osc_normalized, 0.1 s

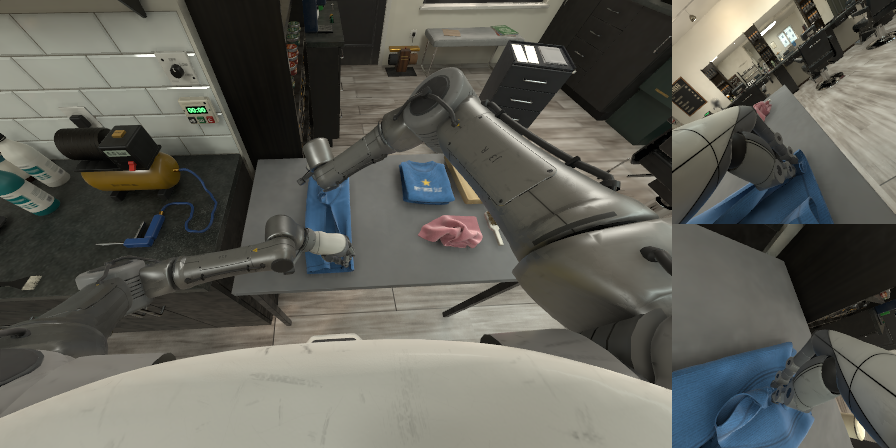R 720 14 40, 0 -34 -94, 87 47 -17, 0, tips 17 41 135, 25 53 135, 4 51 135, -11 51 131. L 403 -44 29, 0 -31 -95, 1 95 -31, 0, tips 17 -43 134, 27 -54 136, 6 -53 136, -11 -51 131. Base. Camera 126 -2 684, 54 -3 -84, -5 -100 0

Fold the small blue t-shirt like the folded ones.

[0.001, 0.007, -0.001, 0.013, 0.001, 0.000, 1.00, -0.016, -0.078, 0.052, 0.014, 0.061, 0.040, -0.001, 0.050, 0.020, 0.000, 0.022, -0.001, 0.001, 0.008, 0.002, 0.026, 0.000, 0.000, 1.00, -0.012, 0.080, 0.049, 0.019, -0.058, 0.032, 0.006, -0.050, 0.013, 0.000, -0.033, 0.006, 0.000, 0.000, 0.000]
